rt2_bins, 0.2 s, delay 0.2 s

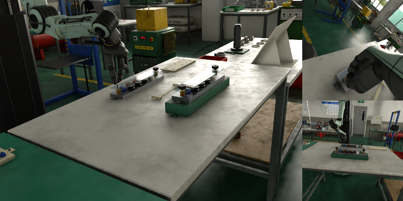R 542 126 81, 0 0 -100, -55 83 0, 19, tips 20 36 148, 31 74 150, 8 74 150, -13 51 68. Base. Camera 1419 -637 435, -63 69 -37, 75 65 -6

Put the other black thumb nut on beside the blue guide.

0 128 128 128 128 128 128 245 128 128 128 128 128 128 128 128 128 128 128 128 128 128 128
